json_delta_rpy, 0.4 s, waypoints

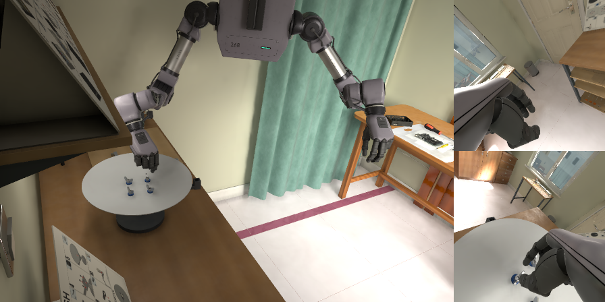R 496 -321 192, -3 -3 -100, 70 72 -5, 6, tips 15 32 124, 22 62 126, 5 43 74, -11 40 66, -27 37 59. L 461 419 307, 0 0 -100, -98 -20 0, 23, tips 15 -28 124, 22 -66 125, 5 -65 125, -11 -40 66, -27 -38 60. Base. Camera 1473 -64 857, -87 1 -50, -5 99 9

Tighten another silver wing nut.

{"right": {"position": {"x": -0.4, "y": -1.8, "z": -6.4}, "rotation": {"roll": 2.3, "pitch": -1.4, "yaw": 38.8}, "grip": 0.07, "thumb": {"thumb_x": 0.2, "thumb_y": -0.4, "thumb_z": 0.0}, "index": {"index_x": -0.4, "index_y": 0.5, "index_z": -0.3}, "middle": {"middle_x": 0.0, "middle_y": 0.0, "middle_z": -0.8}, "ring": {"ring_x": 0.0, "ring_y": 0.0, "ring_z": 0.1}, "little": {"little_x": -0.2, "little_y": -0.1, "little_z": -0.9}}, "left": {"position": {"x": 0.4, "y": 0.4, "z": 0.8}, "thumb": {"thumb_x": 0.0, "thumb_y": -0.2, "thumb_z": 0.3}, "index": {"index_x": 0.0, "index_y": 0.2, "index_z": 0.0}, "middle": {"middle_x": 0.0, "middle_y": 0.1, "middle_z": 0.0}, "ring": {"ring_x": -0.2, "ring_y": 0.2, "ring_z": -0.2}, "little": {"little_x": -0.1, "little_y": -0.1, "little_z": 0.4}}, "base": {"forward": -0.2, "left": -0.3, "turn_left": 0.0}}
